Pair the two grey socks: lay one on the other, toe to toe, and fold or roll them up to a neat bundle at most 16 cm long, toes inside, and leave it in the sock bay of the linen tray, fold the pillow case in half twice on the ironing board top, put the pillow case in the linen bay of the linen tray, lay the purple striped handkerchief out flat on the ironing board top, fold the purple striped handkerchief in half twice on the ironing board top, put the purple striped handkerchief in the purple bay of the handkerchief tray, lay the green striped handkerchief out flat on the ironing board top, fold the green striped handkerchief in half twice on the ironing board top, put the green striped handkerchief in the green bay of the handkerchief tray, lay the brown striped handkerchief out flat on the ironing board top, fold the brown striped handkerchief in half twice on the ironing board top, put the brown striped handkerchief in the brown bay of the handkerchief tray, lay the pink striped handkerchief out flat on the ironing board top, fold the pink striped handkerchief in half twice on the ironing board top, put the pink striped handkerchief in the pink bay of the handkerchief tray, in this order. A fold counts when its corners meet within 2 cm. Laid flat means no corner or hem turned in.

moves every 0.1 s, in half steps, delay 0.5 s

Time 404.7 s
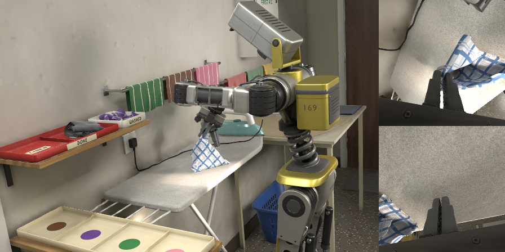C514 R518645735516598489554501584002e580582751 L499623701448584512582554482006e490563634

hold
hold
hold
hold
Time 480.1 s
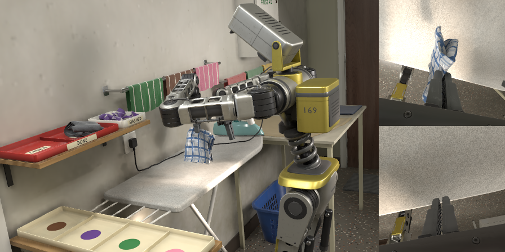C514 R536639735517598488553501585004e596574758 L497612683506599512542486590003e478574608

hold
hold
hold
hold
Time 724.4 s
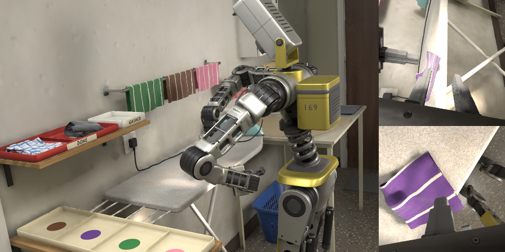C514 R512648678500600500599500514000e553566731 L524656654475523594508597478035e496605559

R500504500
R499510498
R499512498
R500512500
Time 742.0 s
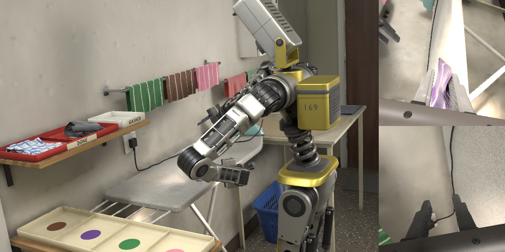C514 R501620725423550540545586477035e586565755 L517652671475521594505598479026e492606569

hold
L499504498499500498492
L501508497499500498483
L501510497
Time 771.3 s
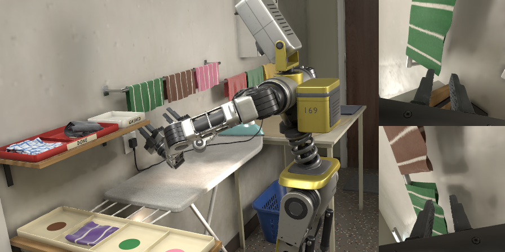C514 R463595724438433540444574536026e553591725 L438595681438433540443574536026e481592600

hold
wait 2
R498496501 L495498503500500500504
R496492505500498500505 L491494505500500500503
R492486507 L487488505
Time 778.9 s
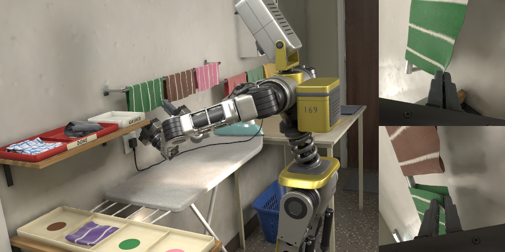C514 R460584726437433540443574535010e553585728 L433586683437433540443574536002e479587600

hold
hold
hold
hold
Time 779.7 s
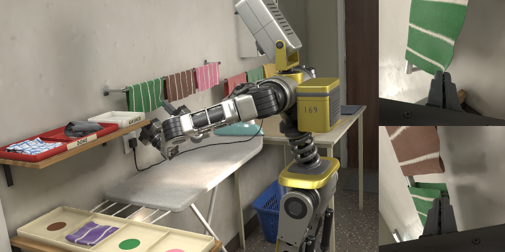C514 R460584726437433540443574535002e553585728 L433586683437433540443574536002e479587600

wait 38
R510510494498500497500 L511506491497500495500
R521520488495500491500 L522512483492500491500
R532528484491502484500 L532516475489500485500
R536530482488502479500 L538520474486500480500
R536528482487500477500 L537522476485500478500e497486458
R532522484486500476500 L533522481486500476500
R531520487484500477500e518484524 L529520486486500476500
R530518488484500477500 L528518489484500477500
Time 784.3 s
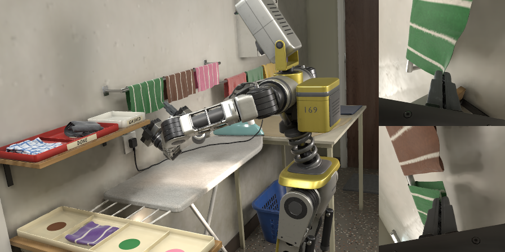C514 R463587724434438542447578533002e556585731 L436588681434438542447578533002e479586594

R530518488485500474500 L528518489483500475500
R528518489485500474500 L527520487483500475500e500482477
R528520489484502477500 L527522487483500475500
R526522490484502477500 L527524487486500476500
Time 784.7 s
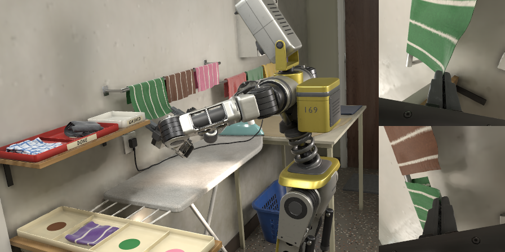C514 R471593721424456548463590524002e561583737 L444593676424456548463590524002e478584585

R526524490484500477500 L527524487486500476500
R528522489484500477500 L526524490483500475500
R528526489483500475500 L525524488483500475500
R527528487483500475500 L525526488483500475500
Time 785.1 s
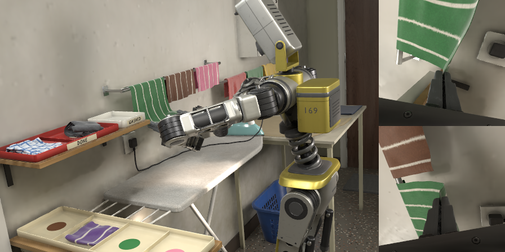C514 R478597718418477552481597513002e564581741 L450597673418477552480597512002e478581580

R527530487486500476500e506496506 L527528487483500475500e499486494
R526534485486500476500 L528530484486500476500
R526540485483500475500 L527536482486500476500
R527544487483502475500 L527542482483500475500
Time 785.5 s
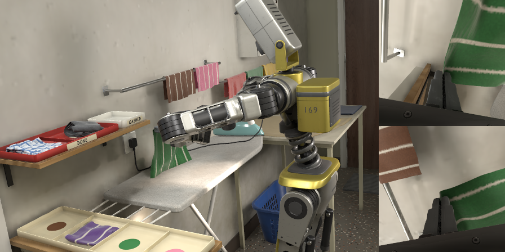C514 R484603715416499554499600501002e568581744 L456603670416499554499600500002e479579576

R530548488484502477500 L528548481483500475500
R530552488484500477500 L528552481485498474500
R530556485486500476500e508512502 L529556483484500477500e499502503
R532556484487500477500 L529558486485500478500
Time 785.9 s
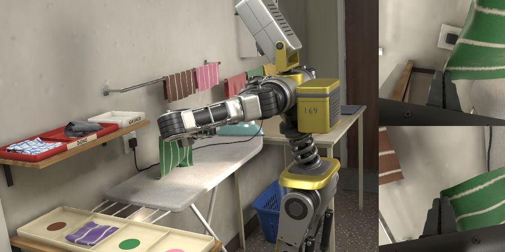C514 R490610712418521552518598489002e569581745 L462609667418521553518598488002e479578574

R531554482486500480500 L529556483488500479500
R533554481488500484500 L532552479490500483500
R534550478491500484500 L533550477489500485500
R534548478492500486500 L534550476490500487500
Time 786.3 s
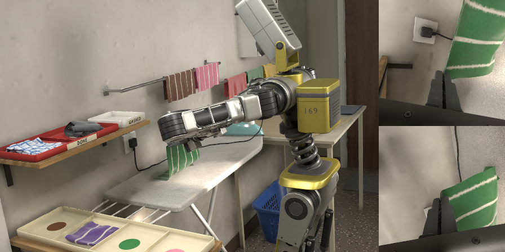C514 R497621709424542549536591478002e571585745 L469620663424543549536590477002e479578574

R534548478493500488500e500518493 L534548476492500486500
R534546478494500490500 L534546478493500488500
R534544478495500491500 L534544478e501518506
R535544480 L535542480496500498500
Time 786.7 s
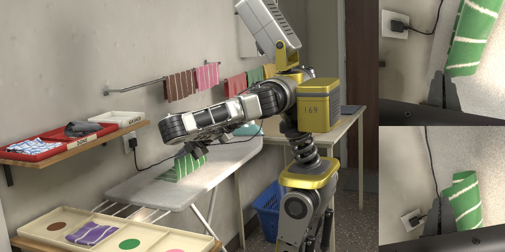C514 R504633705431557544548582470002e572590745 L476632659431557544548582469002e480582574

R536542479499500498500 L535536477
R538536478 L537534476499498498500
R533526481 L530526480
R523516484e499510491 L520518486499500498500
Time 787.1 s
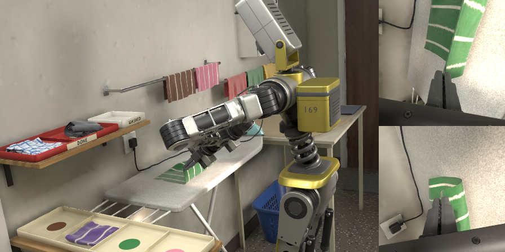C514 R512643700436565541555576466002e573595743 L483643653436565541555576465002e480586574

R511508491 L510508494
hold
hold
hold
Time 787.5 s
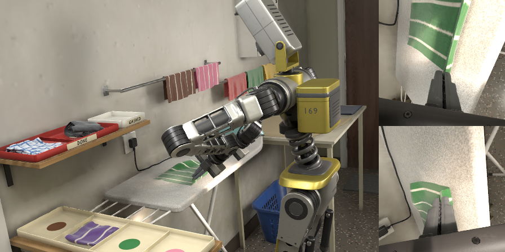C514 R520652695437566540556575465002e574602741 L491651649437567540556575464002e482592574

R494486506 L494488506
R487470510499500498500 L488476511
R481458515 L484464516
R476452518497500499500 L481454520
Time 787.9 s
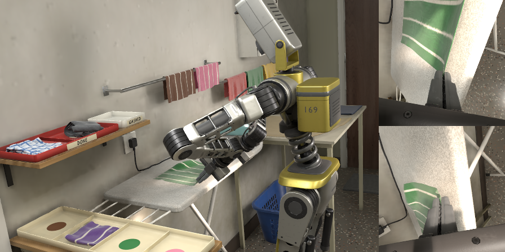C514 R522654693437566541556575465002e574602740 L493653647437567540556574464002e482592574

R473448520 L478450522
R472448523 L476452523501500502500
R473452525501500502500 L476450526
R476454526502502503500e502464515 L476448527502500503500
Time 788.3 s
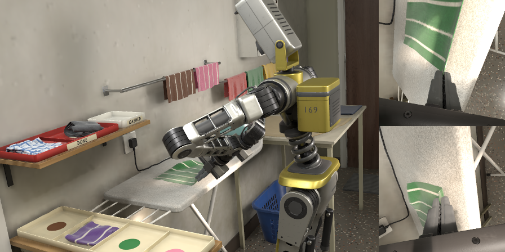C514 R520649695438567540557574465002e574598742 L491649649437567540556574464002e481590575

R478452531502502503500 L475448528502500503500
R477450536503500505500 L473452529504500502500e492468514
R477450536 L473452534504500502500
R476450535502500503500e515462514 L473452537502500503500
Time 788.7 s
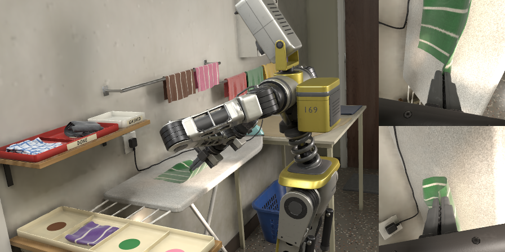C514 R514638700438567540557574464002e574591745 L487638654437567540556575464002e479584576

R474448536502500503500 L473452537502500503500
R478452538504500502500 L475454537502500503500
R476456539505500504500 L475456537502500503500
R474456538503500505500 L473454537503500505500
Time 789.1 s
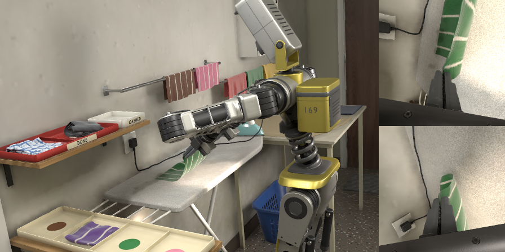C514 R509627707436565541554576465002e577584749 L481627660436564541554577466002e478577579

R476456535502500503500 L473454537503500505500
R473454534503500505500 L475454537503500505500
R472456535503500505500 L474454536503500505500
R470458536503500505500 L473456537503500505500
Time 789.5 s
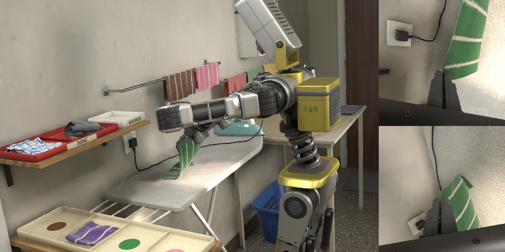C514 R504616715434562542553578467002e580576752 L475616669434562542552578467002e477571584

R467460540503500505500 L468460537505500504500
R466462541503500505500 L465466539505500504500
R465472543503500505500 L460474544503500505500
R462480547503500505500 L461482548503500505500
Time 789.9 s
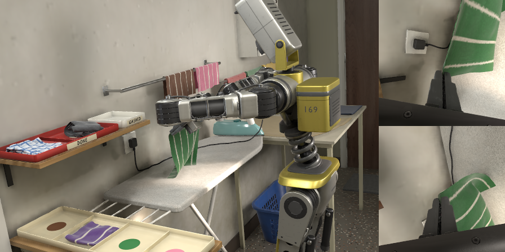C514 R498606723432559544550581468002e583572753 L469606677432559543549581468002e476567589

R459484549503500505500e497492499 L462486550503500505500
R457488545504500507500 L460490546503500505500
R456496544504500507500 L457500541504500507500
R457506538504500507500 L455510535505502509500
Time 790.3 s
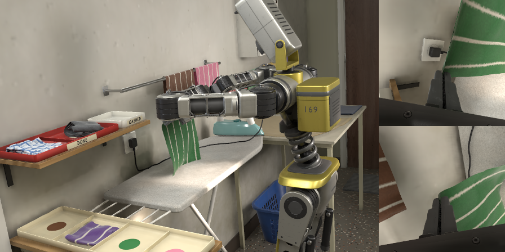C514 R490598731430556545547583470002e584569754 L462598686430555545547583471002e477565594

R467512526504500507500 L466516524504502507500
R479518512503500505500 L481518511505500504500
L492512502
R498502501
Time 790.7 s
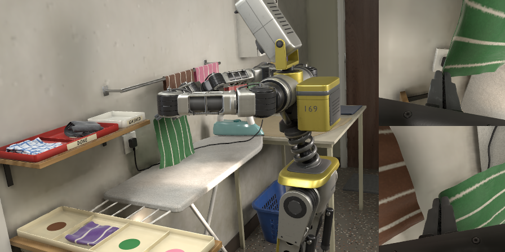C514 R481595742428552546543586472002e583569753 L453595696427551546543586472002e477565602

hold
hold
hold
hold
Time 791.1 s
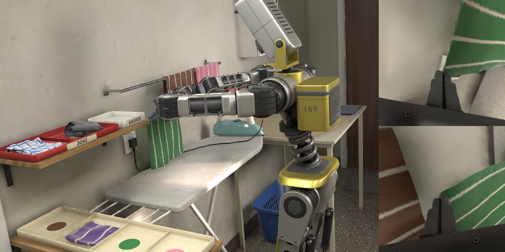C514 R475598747426548548540588474002e580571752 L446598701426547548540588475002e477568603

hold
hold
hold
hold
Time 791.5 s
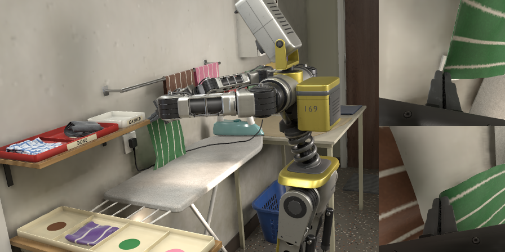C514 R474598747426547548540588474002e580571752 L446599701426547548540588475002e477568603

hold
hold
hold
hold
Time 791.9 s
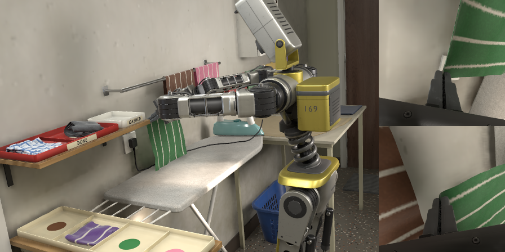C514 R475598747426547548540588474002e580571752 L446599701426547548540588475002e477568603

hold
hold
hold
hold
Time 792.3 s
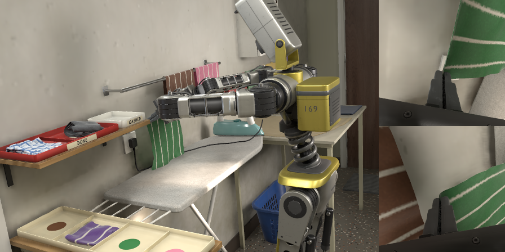C514 R475598747426547548540588474002e580571752 L446599701426547548540588475002e477568603

hold
hold
hold
hold
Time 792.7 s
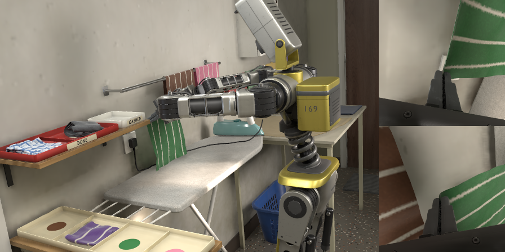C514 R475598747426547548540588474002e580571752 L446599701426547548540588475002e477568603

hold
hold
hold
hold
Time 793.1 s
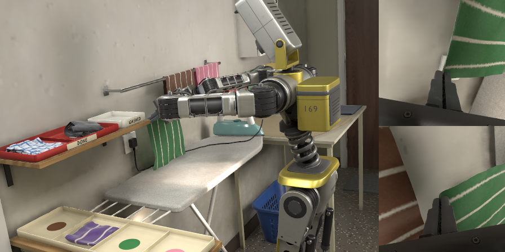C514 R475598747426547548540588474002e580571752 L446599701426547548540588475002e477568603

hold
hold
R512504493499500498500 L511500496496500498500
R526508485497500495500 L525502488495500496500
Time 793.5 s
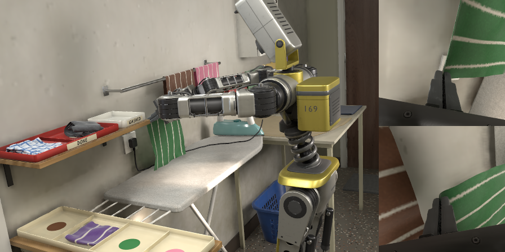C514 R475598747426547548540588474002e580571752 L446599701426547548540588475002e477568603

R538512478496500493500 L535506480496500493500
R542516473496500493500 L541512474495500491500
R544520472495500491500 L542518473493500492500
R542524473495500491500 L541520474494498494500
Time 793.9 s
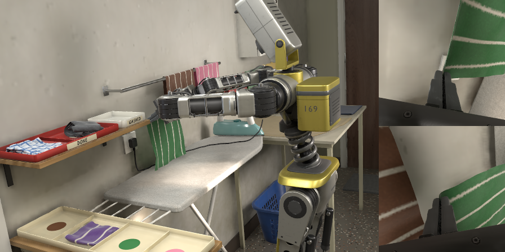C514 R475598746426548547540588474002e581571752 L447599700426548547540588474002e477568603

R542526476496500493500 L539524475496498493500
R538528478496500493500 L539528475496500493500
R537532476497500495500 L539530475496500493500e499504491
R537536476497500495500 L537534476496500493500
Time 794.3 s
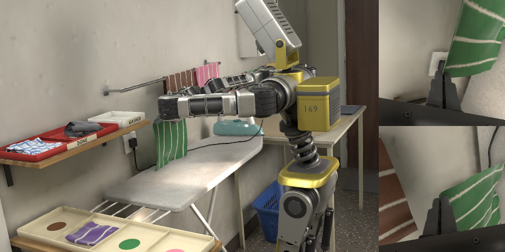C514 R485601741429554546545584471002e585572754 L456601695429554545545584471002e477568601

R535536477497500495500 L535536477497500495500
R533540481497500495500 L534536478497500495500
R531540482497500495500 L531536478
R532540479 L529536479496500498500
